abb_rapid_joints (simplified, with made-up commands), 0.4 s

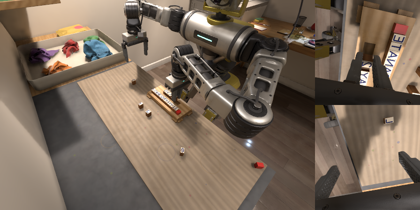R joints 104 80 -88 139 -77 98 -31, 280 -277 132, 0 0 -100, 100 1 0, 110. L joints 82 22 -85 128 86 -96 15, 272 35 60, 0 0 -100, 100 -1 0, 19. Torso joints 324. Base. Camera 640 348 513, -43 -53 -73, -78 62 2
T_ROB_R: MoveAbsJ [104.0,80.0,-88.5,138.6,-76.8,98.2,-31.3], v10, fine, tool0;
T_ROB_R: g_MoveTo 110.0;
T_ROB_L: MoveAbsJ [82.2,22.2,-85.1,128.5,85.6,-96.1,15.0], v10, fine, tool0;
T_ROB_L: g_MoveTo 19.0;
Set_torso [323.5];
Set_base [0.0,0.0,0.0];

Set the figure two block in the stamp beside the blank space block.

T_ROB_L: MoveAbsJ [81.7,21.8,-85.8,128.2,84.6,-95.7,15.0], v20, fine, tool0;
T_ROB_L: g_MoveTo 0.3;
Set_base [-0.1,-0.1,0.0];
